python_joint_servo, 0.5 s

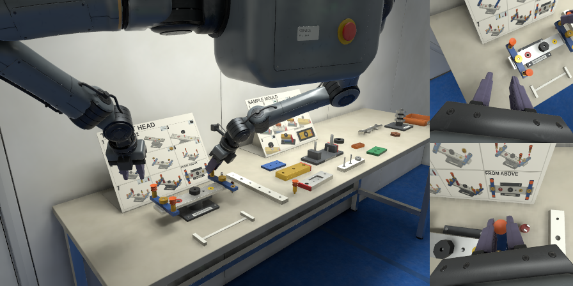R joints 34 30 -79 92 -13 -47 -111, 481 -34 108, 53 26 -81, 46 -89 1, 22. L joints 83 88 -138 136 -7 -34 -104, 308 296 226, 47 -21 -86, -42 -91 0, 34. Torso joints 669. Base. Camera -585 478 618, 85 -42 -33, -45 -89 -3
right.servo_j([0.595, 0.518, -1.375, 1.598, -0.224, -0.815, -1.939])
right.gripper.move(0.022)
left.servo_j([1.442, 1.532, -2.403, 2.368, -0.125, -0.598, -1.823])
left.gripper.move(0.034)
torso.move(0.669)
base.move(0.000, 0.000, 0.000)

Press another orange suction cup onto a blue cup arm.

right.servo_j([0.593, 0.509, -1.388, 1.575, -0.203, -0.802, -1.949])
right.gripper.move(0.001)
left.servo_j([1.442, 1.534, -2.403, 2.368, -0.126, -0.598, -1.824])
